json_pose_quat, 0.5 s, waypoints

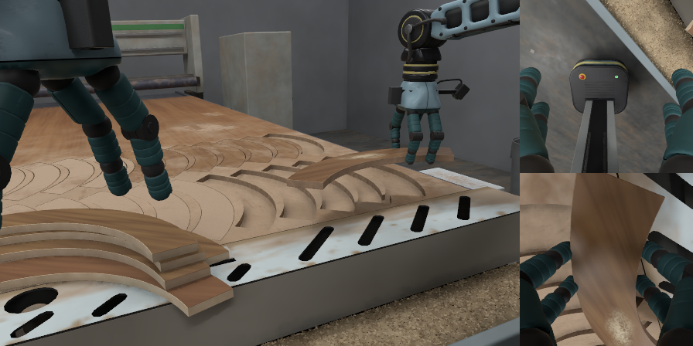R 304 -687 886, 3 1 -100, -42 91 0, 54, tips 19 -34 130, 19 36 131, -19 35 131, -19 -34 131. L 474 -48 993, 0 0 -100, 0 -100 0, 112, tips 19 66 131, 19 -66 131, -19 -66 131, -19 66 131. Camera 280 110 1079, 38 -88 -29, -92 -38 -4
{"right": {"position": [0.304, -0.687, 0.886], "rotation": [0.015, -0.216, 0.976, 0.001], "gripper": 0.054, "thumb": [0.019, -0.034, 0.130], "index": [0.019, 0.036, 0.131], "middle": [-0.019, 0.035, 0.131], "ring": [-0.019, -0.034, 0.131]}, "left": {"position": [0.474, -0.048, 0.993], "rotation": [0.001, -1.000, 0.000, 0.001], "gripper": 0.112, "thumb": [0.019, 0.066, 0.131], "index": [0.019, -0.066, 0.131], "middle": [-0.019, -0.066, 0.131], "ring": [-0.019, 0.066, 0.131]}}

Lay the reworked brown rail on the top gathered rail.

{"right": {"position": [0.429, -0.534, 0.905], "rotation": [0.019, -0.056, 0.998, 0.004], "gripper": 0.039, "thumb": [0.019, -0.003, 0.120], "index": [0.019, -0.012, 0.110], "middle": [-0.019, -0.012, 0.110], "ring": [-0.019, 0.011, 0.110]}, "left": {"position": [0.475, -0.048, 0.993], "rotation": [0.001, -1.000, 0.000, 0.000]}}
